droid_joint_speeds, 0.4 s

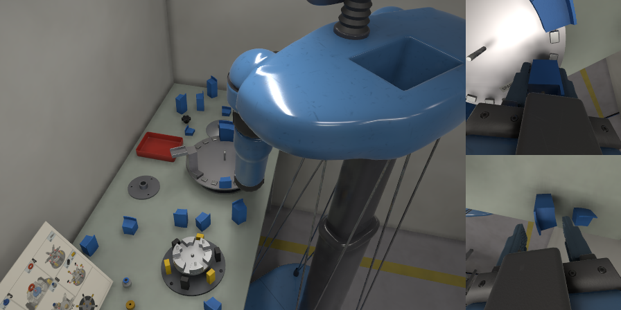R joints 5 23 91 0 -114 -72, 559 -256 138, 0 1 -100, 92 -39 0, 56. L joints -36 14 106 0 -114 38, 442 -42 152, 9 -6 -99, 4 -100 7, 39. Torso joints 773. Base. Camera -512 697 1159, 60 -42 -68, -56 -83 2

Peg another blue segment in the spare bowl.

[0.03, 0.01, -0.03, 0.00, 0.01, -0.04, 0.40, -0.07, 0.17, -0.51, 0.00, 0.10, 0.09, 0.68, 0.000, 0.000, 0.000, 0.000]
